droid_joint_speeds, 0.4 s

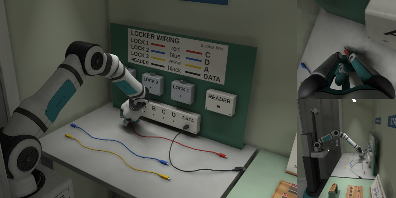R joints 0 52 81 63 39 75, 782 141 29, 38 56 -74, -42 -61 -67, 17, tips 0 19 123, -21 7 81, 12 10 143, -12 10 143, 11 13 101. Torso joints 613. Base. Camera -394 -711 788, 77 48 -41, 53 -85 1

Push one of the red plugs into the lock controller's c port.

[0.00, 0.00, 0.00, 0.00, 0.00, 0.00, 0.99, 0.000, 0.000, -0.003, 0.000, 0.000, 0.000, -0.013, -0.001, -0.005, 0.013, -0.003, -0.007, 0.000, 0.000, 0.000, 0.000, 0.000, 0.000, 0.000]
